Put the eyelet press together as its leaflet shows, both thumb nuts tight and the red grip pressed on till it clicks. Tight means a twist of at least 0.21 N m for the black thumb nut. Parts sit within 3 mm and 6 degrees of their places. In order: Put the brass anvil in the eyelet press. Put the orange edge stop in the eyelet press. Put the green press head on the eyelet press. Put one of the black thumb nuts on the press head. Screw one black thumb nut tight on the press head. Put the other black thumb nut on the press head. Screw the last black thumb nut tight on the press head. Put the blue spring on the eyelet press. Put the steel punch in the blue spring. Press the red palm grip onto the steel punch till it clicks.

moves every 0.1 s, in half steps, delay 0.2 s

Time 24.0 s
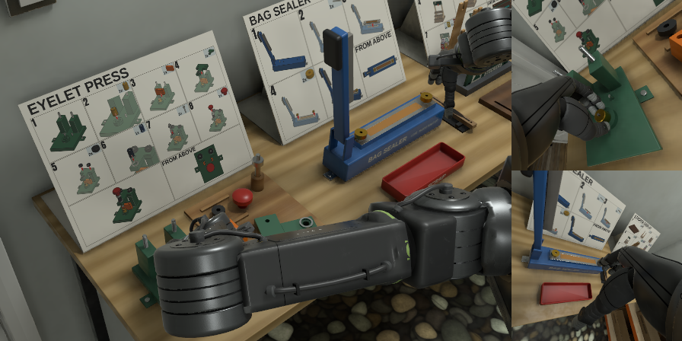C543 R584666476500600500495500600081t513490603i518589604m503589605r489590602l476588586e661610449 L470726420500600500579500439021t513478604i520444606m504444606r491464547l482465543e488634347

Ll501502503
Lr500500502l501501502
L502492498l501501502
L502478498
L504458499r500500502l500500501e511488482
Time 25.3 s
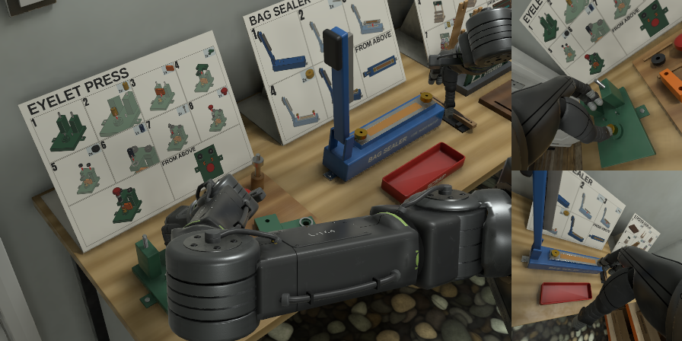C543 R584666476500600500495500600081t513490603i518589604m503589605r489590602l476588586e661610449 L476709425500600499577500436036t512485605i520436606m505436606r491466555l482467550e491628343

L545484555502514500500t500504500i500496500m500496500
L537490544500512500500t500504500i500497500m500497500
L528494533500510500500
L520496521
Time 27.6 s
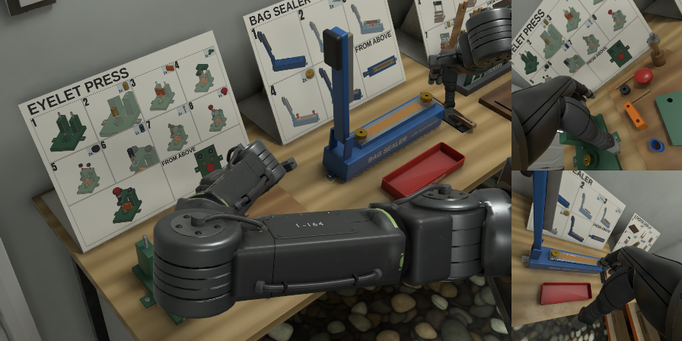C543 R584666476500600500495500600081t513490603i518589604m503589605r489590602l476588586e661610449 L489705442503600502567500426049t513502605i513417606m505463562r491466555l482467550e486633354

L519558527510506490500t500498499
L513556518t500499500l500499500
L508550511t500493501i500506501m500500499r500500499l500499499
L507540505t500499500i500501500m501500500l500499500
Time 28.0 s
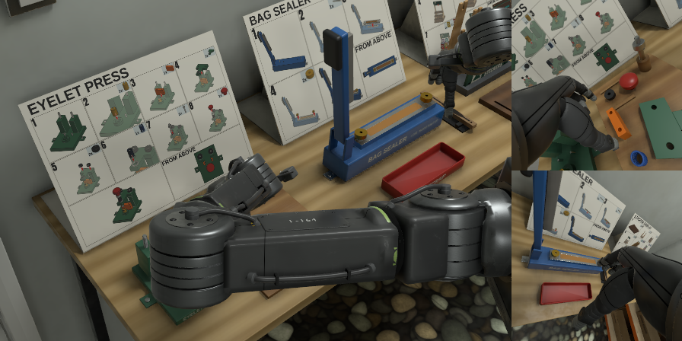C543 R584666476500600500495500600081t513490603i518589604m503589605r489590602l476588586e661610449 L492714447510599508564500423045t513500604i513420606m505463562r491466556l482468550e484637359

L504528501t500496500i500502500m500500499
L504516499t500491500i500507500m500500498r500500498l500500499
Lt500483499i501516500m500500497r500500497l501500498
Lt500502500i500499500m500500501r500500501l500501500
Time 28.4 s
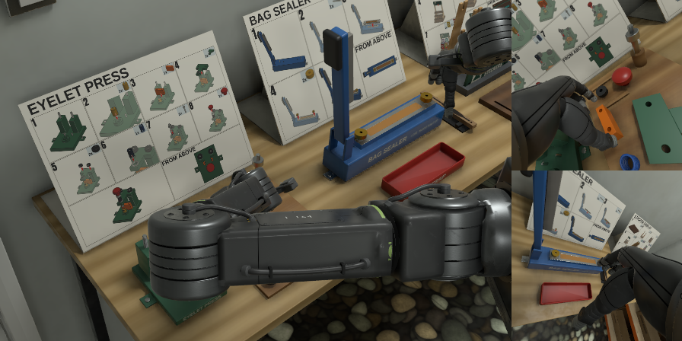C543 R584666476500600500495500600081t513490603i518589604m503589605r489590602l476588586e661610449 L493721448511599509564500423040t513496605i513423606m506463562r491466555l482467550e483640363

Lt500509500i500493499l500500501
Lr500500502
hold
hold
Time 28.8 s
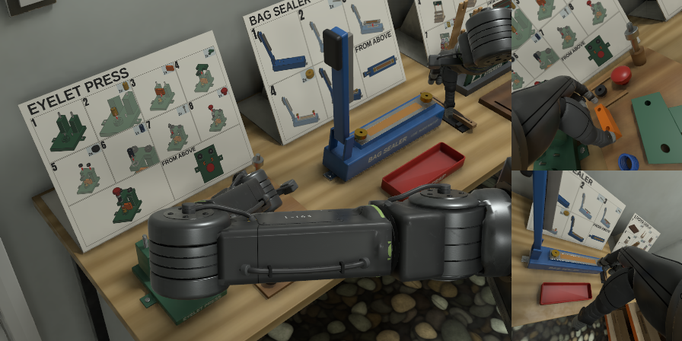C543 R584666476500600500495500600081t513490603i518589604m503589605r489590602l476588586e661610449 L493722448511599509564500423037t513495605i513425606m505463562r491466555l482467550e483640364

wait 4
L500500498
L498502498
L498508498
L499512496
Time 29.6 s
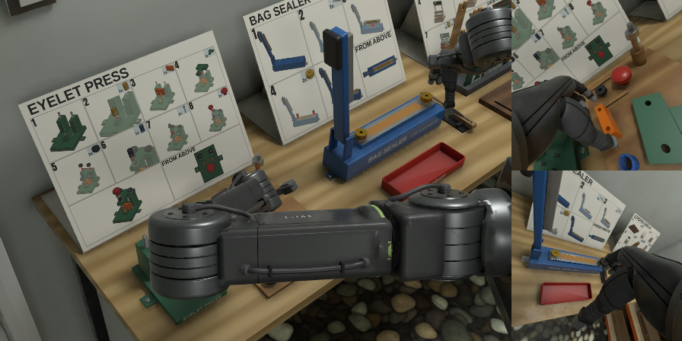C543 R584666476500600500495500600081t513490603i518589604m503589605r489590602l476588586e661610449 L493722448511599509564500423042t513499605i513423605m505463562r491466555l482467550e483640364

L499514496
L501514496
L502510498
hold
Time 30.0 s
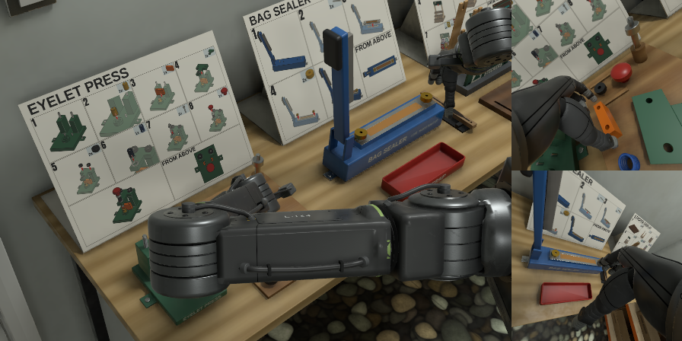C543 R584666476500600500495500600081t513490603i518589604m503589605r489590602l476588586e661610449 L492724448511599509564500423042t513499605i513423605m505463562r491466555l482467550e483641364

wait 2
Li500503500
Lt500497500i500505500
Li500506500
Li500505500
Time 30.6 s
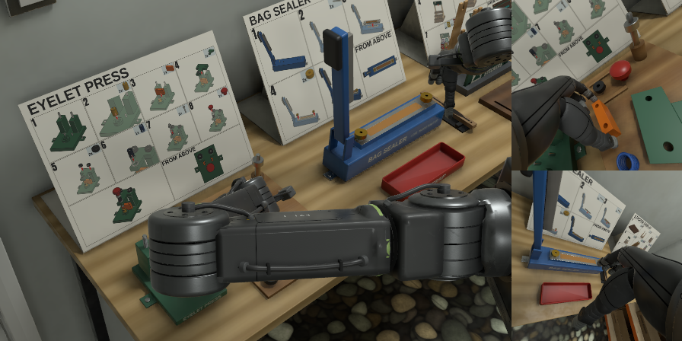C543 R584666476500600500495500600081t513490603i518589604m503589605r489590602l476588586e661610449 L492725448511599509564500423041t513498605i513424605m505463562r491466555l482467550e483641365

Lt500497500i500505500
Li500505500
Li500505500
Lt500497500i500505500
Lt500487500i501513499m500500498r500500498l500500498
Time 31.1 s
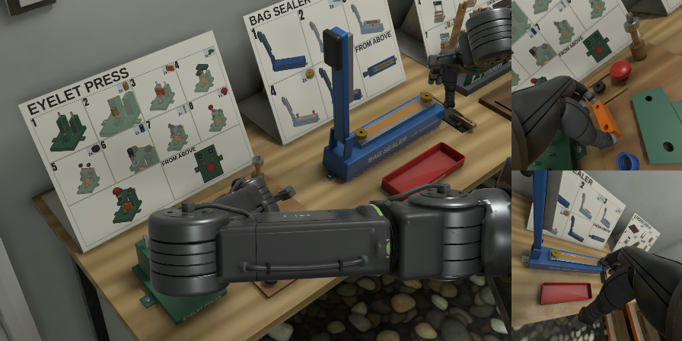C543 R584666476500600500495500600081t513490603i518589604m503589605r489590602l476588586e661610449 L492725448511599509564500423035t513495605i513431605m505463562r491466555l482467550e483641365

Lt501478498i502520496m500500497l501500498
Lt501477498i502521496r500500497
Lt501476496i502522495m500500497l501500498
Li502522495m500500497r500500498
Lr500500498l500500498
Lt501476497m500500497r500500498l500500498
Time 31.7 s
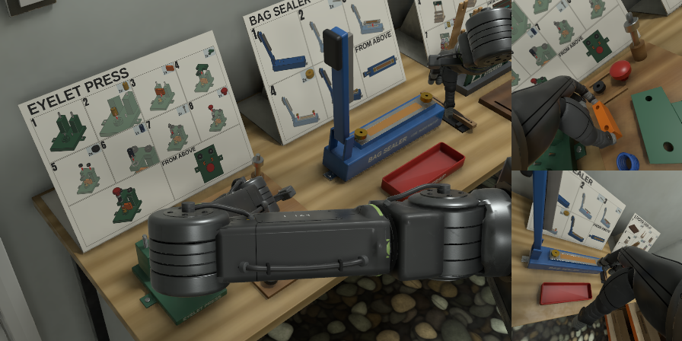C543 R584666476500600500495500600081t513490603i518589604m503589605r489590602l476588586e661610449 L492725448511599509564500423033t513494605i513433605m505463559r492466553l483467548e483641365

hold
Lm500500498r500500498l500500498
L502492498m500500498r500499498
L502482498
L501464496500498500500
